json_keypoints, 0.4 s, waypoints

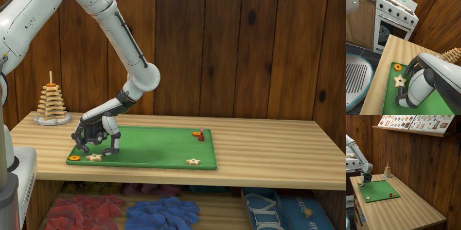R 428 -257 15, -15 8 -99, 48 88 0, 26, tips 23 33 155, 23 100 157, 9 62 105, -14 57 94, -30 55 84. Base. Camera -947 -254 573, 94 -17 -29, -17 -99 3
{"arm": {"points": [446.1, -266.3, 133.5, 417.4, -277.5, 15.2, 439.4, -237.1, 15.0], "thumb": [23.2, 33.4, 155.0], "index": [23.3, 99.9, 156.6], "middle": [8.9, 61.6, 105.3], "ring": [-13.8, 57.0, 93.9], "little": [-30.2, 55.4, 84.3]}, "base": [0.0, 0.0, 0.000]}

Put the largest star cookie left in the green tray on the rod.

{"arm": {"points": [444.2, -267.2, 117.4, 415.3, -279.0, -0.8, 437.7, -237.7, -1.1], "thumb": [23.1, 33.1, 155.0], "index": [23.4, 100.1, 156.6], "middle": [8.9, 61.7, 104.1], "ring": [-13.9, 57.7, 93.2], "little": [-29.7, 55.2, 83.8]}, "base": [-0.2, 0.0, 0.000]}
